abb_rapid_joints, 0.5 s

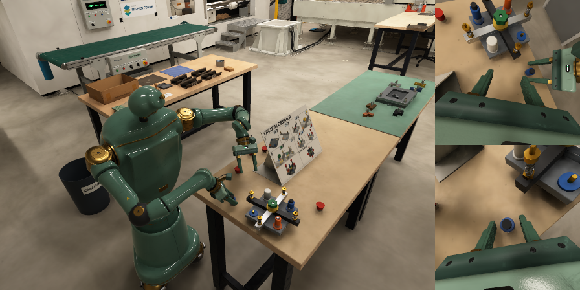R joints 76 6 -75 93 -151 78 0, 513 145 36, 31 55 -78, 87 -49 0, 50. L joints 83 68 -60 122 -125 85 -5, 519 253 147, 47 -31 -82, -55 -83 0, 60. Torso joints 257. Base. Camera 1145 -553 953, -60 59 -55, 72 69 -5
T_ROB_R: MoveAbsJ [76.2,5.9,-75.2,92.9,-151.1,77.6,0.3], vmax, fine, tool0;
T_ROB_R: g_MoveTo 49.7;
T_ROB_L: MoveAbsJ [83.3,68.0,-60.3,122.2,-124.6,85.1,-5.1], vmax, fine, tool0;
T_ROB_L: g_MoveTo 59.7;
Set_torso [256.7];
Set_base [0.0,0.0,0.0];

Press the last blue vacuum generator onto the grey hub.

T_ROB_R: MoveAbsJ [75.4,6.0,-75.5,92.7,-151.8,76.9,0.8], vmax, fine, tool0;
